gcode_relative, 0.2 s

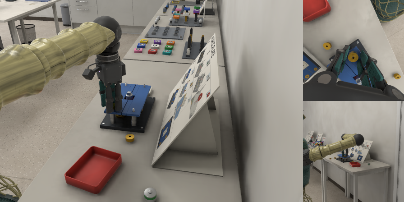R 699 -2 909, 0 1 -100, -48 88 1, 33. Base. Camera 822 -769 1358, 1 87 -50, 100 0 1

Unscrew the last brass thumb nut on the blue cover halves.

G91 G1 X0.4 Y-0.2 Z0.6 A0.0 B0.0 C-22.5 S38.6
